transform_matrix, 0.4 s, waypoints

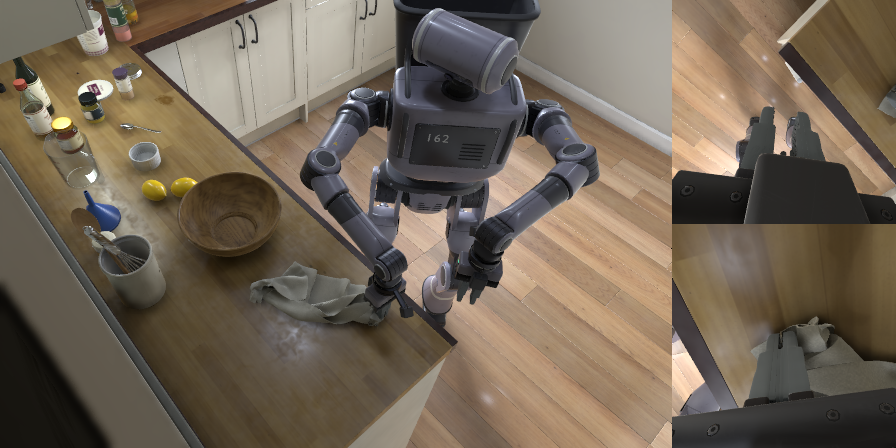R 552 -172 17, 1 -1 -100, 68 -74 1, 2. L 556 21 124, 12 -7 -99, -15 -99 5, 20. Camera 1218 -272 1193, -62 -2 -78, -7 100 2
right matrix: 0.736 0.677 0.006 0.552 0.677 -0.736 -0.006 -0.172 0.000 0.009 -1.000 0.017; gripper: 0.002
left matrix: 0.981 -0.147 0.124 0.556 -0.138 -0.988 -0.072 0.021 0.134 0.054 -0.990 0.124; gripper: 0.020

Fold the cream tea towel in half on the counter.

right matrix: 0.746 0.666 0.006 0.552 0.666 -0.746 -0.007 -0.183 0.000 0.009 -1.000 0.041; gripper: 0.000
left matrix: 0.981 -0.147 0.124 0.556 -0.138 -0.988 -0.072 0.021 0.134 0.054 -0.990 0.125
